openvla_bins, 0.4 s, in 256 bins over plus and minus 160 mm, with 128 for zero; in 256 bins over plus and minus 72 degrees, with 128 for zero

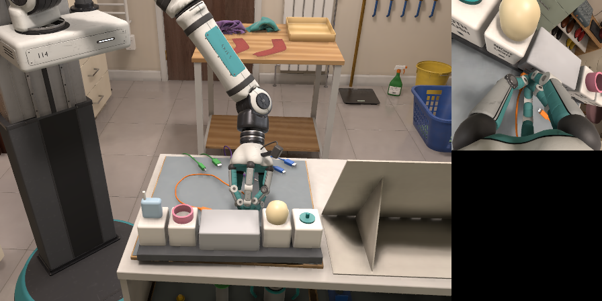R 54 132 1000, -6 97 -22, -93 3 38, 5, tips 0 -3 145, 10 1 147, 0 8 146, -8 18 144, -14 -10 143. Base. Camera 1560, 0 -85 -53

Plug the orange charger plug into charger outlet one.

130 127 132 118 124 134 0 128 128 128 128 128 128 128 128 128 128 128 128 128 128 128 128 128 128
